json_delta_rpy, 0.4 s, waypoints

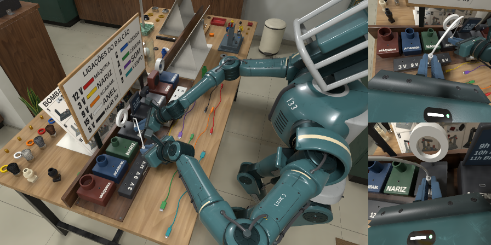R 683 70 78, 79 21 -58, 26 -97 0, 10. L 553 237 181, 75 -27 -60, -35 -94 0, 11. Base. Camera 252 690 886, 22 -65 -73, -95 -32 0

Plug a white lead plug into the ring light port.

{"right": {"position": {"x": -100.7, "y": -33.0, "z": 103.0}, "rotation": {"roll": -0.1, "pitch": 0.1, "yaw": 3.9}, "grip": 0.25}, "left": {"position": {"x": 3.1, "y": -17.9, "z": -14.1}, "rotation": {"roll": -0.3, "pitch": 0.0, "yaw": 2.1}, "grip": 0.00}, "base": {"forward": -0.1, "left": -0.1, "turn_left": 0.0}}
